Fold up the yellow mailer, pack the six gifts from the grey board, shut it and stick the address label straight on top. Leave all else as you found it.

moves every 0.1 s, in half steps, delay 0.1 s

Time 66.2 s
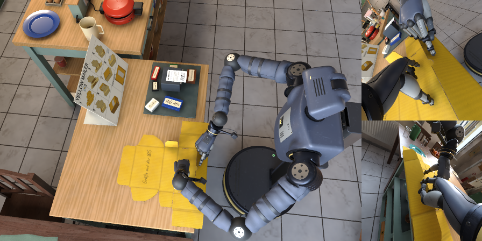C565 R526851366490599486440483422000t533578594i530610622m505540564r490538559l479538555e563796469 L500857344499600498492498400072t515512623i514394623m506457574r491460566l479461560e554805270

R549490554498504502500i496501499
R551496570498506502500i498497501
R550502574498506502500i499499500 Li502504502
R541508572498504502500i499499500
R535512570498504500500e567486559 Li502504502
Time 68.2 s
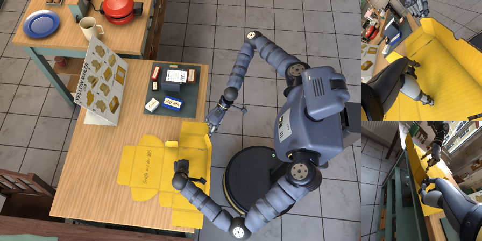C565 R537853402484598486441479422000t533578594i530609621m505540564r490538559l479538555e590788497 L500857344499600498492498400072t515512623i515394624m506457574r491460566l479461560e554805270

R449502478494482490500
R467504482496488492500i499502500
R479504483496490494500i499502499e452454462
R479506485498490494500e462470468
R475506483498490494500i500502499e475502475 Li501505502
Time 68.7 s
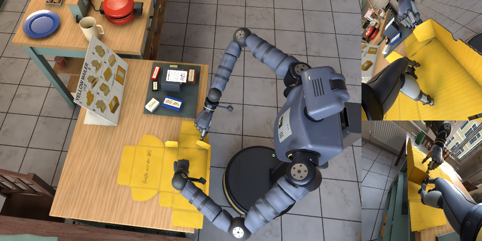C565 R526854397494598480452479415000t533578594i528609622m505540564r490538559l479538555e572772487 L500857344499600498492498400072t515512623i516394624m506457574r491460566l479461560e554805271

R476508469496484490500e489552484
R476510457493474486500e489582477
R486512449493468484500e480578461
R497512442493468486500i501501499e472558449
R511510443496472490500
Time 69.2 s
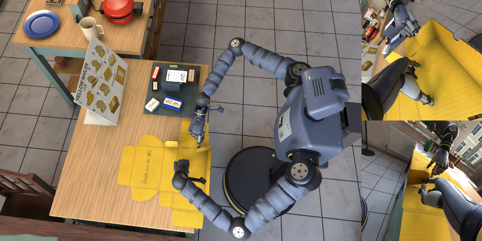C565 R521856386510596476469480407000t533578594i528610621m505540564r490538559l479538555e565786477 L500857344499600498492498400072t515512623i515395624m506457574r491460566l479461560e554805271

R522508453498478494500
R519504471500486498500i501501500
Ri501500500
hold
hold
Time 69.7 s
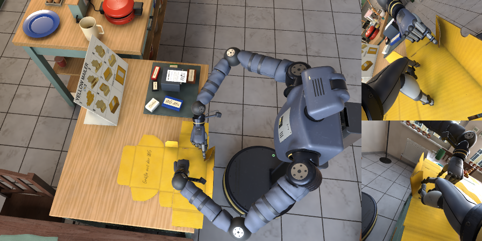C565 R525857377516596476482479404000t533578594i529611621m505540564r490538559l479538555e562789472 L500857344499600498492498400072t515512623i515394624m506457574r491460566l479461560e554805271

R485494515500508502500i500500501
R468482534500518506500i500499501
R454472550501526512500
R449468561499530518500e526456547 Lt501500499
R463474570501532520500e535452552 L504508496
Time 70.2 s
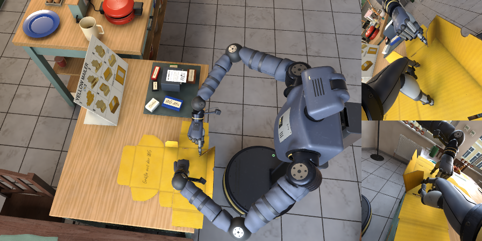C565 R518852385506596475469478408000t533578594i529610622m505540564r490538559l479538555e566783480 L500857344499600498492498400072t515512623i515394624m506457574r491460566l479461560e554805271

R485482573501534520500e539442552 L504488492t501499500
R513492559499528516500e528428537 L499482484t500500501
R532498541498520510500e511416515 L495486472496498500500e500488494
R543502526498516506500e491400488 L492492464i499497499e503486484
R545504524496516506500e485404477 L490496462i499496498
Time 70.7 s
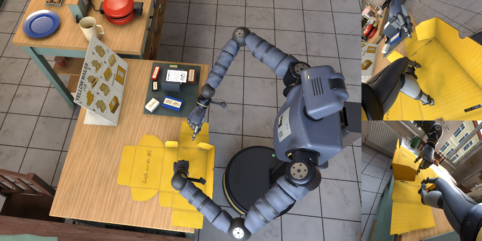C565 R517849400487596475452472417000t533578594i529610622m505540564r490538559l479538555e572768488 L500855341500600495492495400069t516512623i517399625m506457574r491460566l479461560e554803269

R562506533494522506500e514450505 L488504463t499500500
R586512540492528506500e554510549 L490516462498498500500
R600530541490530508500e584570574 L497526476i500496499
R596544539487528513500e604608575 L500528494e504504500
R578556534485526517500e605618557 L500528500i499497499e502512506
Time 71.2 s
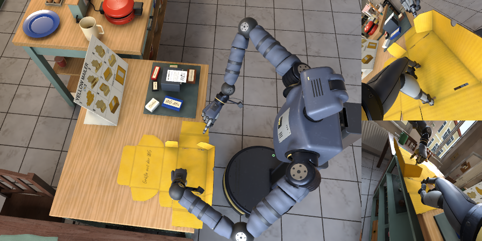C565 R538853409473592472436461434000t533578594i529610622m505540564r490538559l479538555e587769498 L497857332499600495493495400071t515512623i516396624m506457574r491460566l479461560e556802265

R559564529487524517500e579602528
R537568520487520515500e544584506 Li500497499
R512570507489516513500e507574488
R490560498490510510500
R468540496494506506500
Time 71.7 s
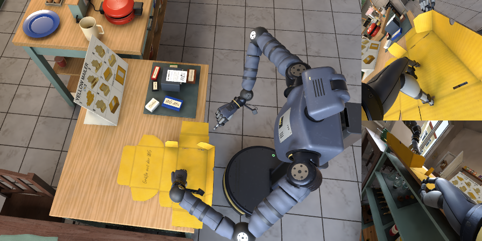C565 R550868414456584469432446451000t533578594i529610622m505540564r490538559l479538555e597788501 L497857331499600498493498400072t515512623i515394624m506457574r491460566l479461560e557803265

R456516496
R454492498
R462468502500498500500
R478446499500494500500
R486432495502488498500 Li501502501
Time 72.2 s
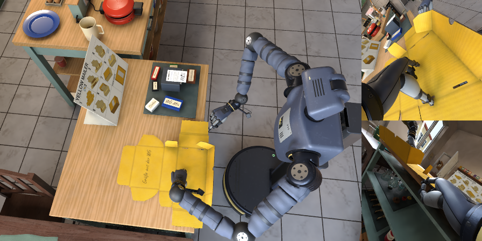C565 R540868413453582468433443453000t533578594i529609622m505540564r490538559l479538555e594788499 L497858332499600498493498400073t515512623i514392623m506457574r491460566l479461560e557803266

R485428487504482494500i499502499e507440518
R481430481506476494500e496442508
R475434473506470494500 Lt501500500i502503501
R470440465506468494500i499504498
R464448458506464494500i499505498 Li502504502
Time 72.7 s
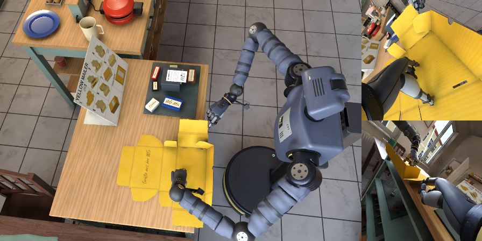C565 R537851409462585463440447439000t533578594i529607622m505540564r490538559l479538555e594777501 L497858332499600498494498400073t515512623i514392623m506457574r491460566l479461560e557803266

R462458454506464494500
R462468456508468494500i501503499 Li503505502
R462476456508472494500i501503499
R466482456508476494500 Lt499500500i503506502
R470486453508480496500
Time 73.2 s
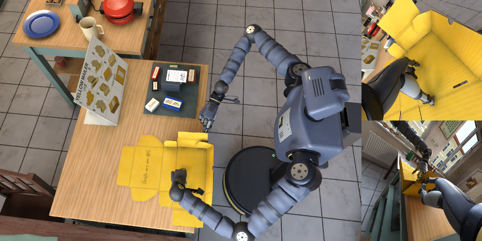C565 R528841397479589460459455421000t533578594i528610621m505540564r490538559l479538555e587780498 L497858332499600498494498400073t516513623i515392623m506457574r491460566l479461560e557803266

R476492451510486496500i501502499 Li502506503
R486500453510494496500 Lt500499500i503507503
R492508452510498496500i501501499e438440457
R492516454510500498500e435432447 Li503508503
R494524460512500495500e439440443
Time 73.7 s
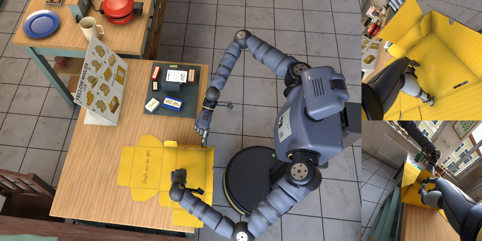C565 R524840384487593467467464413000t533578594i529610621m505540564r490538559l479538555e569771484 L497857332499600498494498400073t515512623i515393623m506457574r491460566l479461560e557803266

R496532468514500495500i500501500e451462446
R495538482516500495500i500502500e470496465
R496538494516500493500i500500501e487524483 Li503508502
R496526502i500499501e496522494 Li503508503
R496512504e500508500
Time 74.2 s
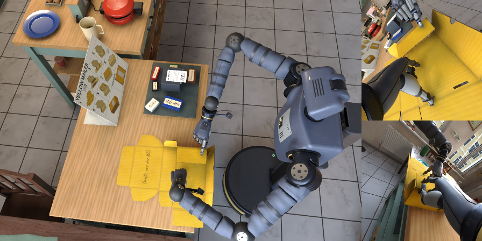C565 R524847378491597477465475409000t533578594i529614620m505540564r490538559l479538555e562770477 L497857332499600498494498400073t515512623i515393623m506457574r491460566l479461560e557803266

R498490504500502500500i500496502e506494510 Li502509503
R498468508496502502500i499495502e517496521
R501450524498504502500i499495502e532496539
R504436538500508500500i499496501e538478542 L504518496i502510503e498502504
R506428534504514498500 L504498496e496496500
